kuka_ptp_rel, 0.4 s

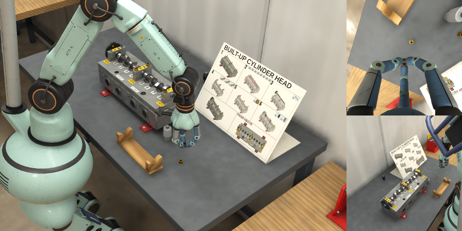R joints 48 19 114 10 41 -62, 278 -328 945, 1 -1 -100, 99 12 0, 8, tips 0 -12 146, 11 6 147, -11 6 147. Torso joints 265. Base. Camera -476 -1208 1988, 49 61 -62, 79 -62 1

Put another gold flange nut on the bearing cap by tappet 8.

PTP_REL {A1 -7.70, A2 -4.26, A3 0.93, A4 -2.04, A5 2.58, A6 -28.42}
GRIP(0.0)
